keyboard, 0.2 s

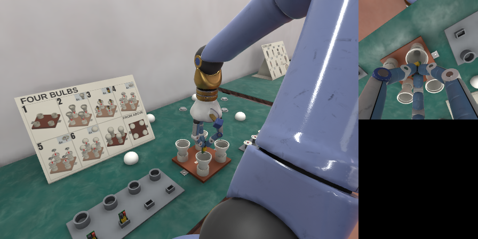R 72 352 507, -1 100 0, -96 -1 29, 5, tips 0 -12 146, 8 4 145, -10 6 146. Base. Camera 491, -1 47 88, 100 2 0

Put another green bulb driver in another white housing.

> d2 f1 x5 thumb 0 -1 1 index 5 2 3 middle -3 1 1
